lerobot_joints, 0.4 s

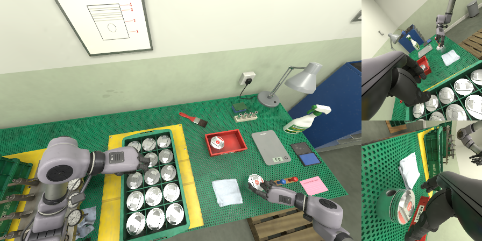R joints -50 66 96 -28 39 -4, 306 -408 97, 69 13 -71, -18 98 0, 96, tips 15 -12 123, 26 106 124, 5 107 125, -11 40 66, -27 38 59. L joints 14 35 129 -99 95 149, 330 150 333, 5 -17 -98, -26 95 -18, 28, tips 15 -26 125, 22 -69 125, 5 -68 125, -11 -40 66, -27 -38 59. Torso joints 490. Base. Head 0 58. Camera 229 0 829, 53 0 -85, 0 -100 0
{"right_j1.pos": -50.0, "right_j2.pos": 66.4, "right_j3.pos": 95.6, "right_j4.pos": -28.0, "right_j5.pos": 38.9, "right_j6.pos": -3.8, "right_grip.pos": 100, "right_thumb_x.pos": 14.8, "right_thumb_y.pos": -12.2, "right_thumb_z.pos": 122.9, "right_index_x.pos": 25.9, "right_index_y.pos": 105.5, "right_index_z.pos": 124.4, "right_middle_x.pos": 5.0, "right_middle_y.pos": 106.7, "right_middle_z.pos": 125.3, "right_ring_x.pos": -11.3, "right_ring_y.pos": 40.4, "right_ring_z.pos": 65.7, "right_little_x.pos": -27.1, "right_little_y.pos": 37.6, "right_little_z.pos": 59.2, "left_j1.pos": 13.7, "left_j2.pos": 34.8, "left_j3.pos": 129.1, "left_j4.pos": -98.9, "left_j5.pos": 95.2, "left_j6.pos": 148.8, "left_grip.pos": 29, "left_thumb_x.pos": 14.9, "left_thumb_y.pos": -25.6, "left_thumb_z.pos": 124.6, "left_index_x.pos": 22.4, "left_index_y.pos": -68.7, "left_index_z.pos": 125.0, "left_middle_x.pos": 5.0, "left_middle_y.pos": -68.3, "left_middle_z.pos": 125.4, "left_ring_x.pos": -11.3, "left_ring_y.pos": -39.8, "left_ring_z.pos": 66.1, "left_little_x.pos": -27.0, "left_little_y.pos": -37.6, "left_little_z.pos": 59.2, "t1.pos": 490.3, "forward.pos": 0.0, "left.pos": 0.0, "turn_left.pos": 0.0, "pan.pos": -0.1, "tilt.pos": 58.0}

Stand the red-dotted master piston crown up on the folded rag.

{"right_j1.pos": -47.3, "right_j2.pos": 63.5, "right_j3.pos": 93.8, "right_j4.pos": -32.5, "right_j5.pos": 40.7, "right_j6.pos": -1.5, "right_grip.pos": 100, "right_thumb_x.pos": 15.1, "right_thumb_y.pos": -12.7, "right_thumb_z.pos": 122.1, "right_index_x.pos": 26.4, "right_index_y.pos": 105.5, "right_index_z.pos": 124.5, "right_middle_x.pos": 5.0, "right_middle_y.pos": 106.7, "right_middle_z.pos": 124.9, "right_ring_x.pos": -11.5, "right_ring_y.pos": 40.4, "right_ring_z.pos": 65.8, "right_little_x.pos": -27.3, "right_little_y.pos": 37.5, "right_little_z.pos": 59.2, "left_j1.pos": 13.7, "left_j2.pos": 35.1, "left_j3.pos": 129.2, "left_j4.pos": -98.8, "left_j5.pos": 95.1, "left_j6.pos": 148.8, "left_grip.pos": 29, "left_thumb_x.pos": 15.3, "left_thumb_y.pos": -26.0, "left_thumb_z.pos": 124.3, "left_index_x.pos": 22.6, "left_index_y.pos": -68.7, "left_index_z.pos": 125.0, "left_middle_x.pos": 5.0, "left_middle_y.pos": -68.3, "left_middle_z.pos": 125.5, "left_ring_x.pos": -11.4, "left_ring_y.pos": -40.0, "left_ring_z.pos": 65.4, "left_little_x.pos": -27.2, "left_little_y.pos": -37.7, "left_little_z.pos": 59.0, "t1.pos": 490.2, "forward.pos": 0.0, "left.pos": 0.1, "turn_left.pos": 0.0, "pan.pos": 0.1, "tilt.pos": 58.0}
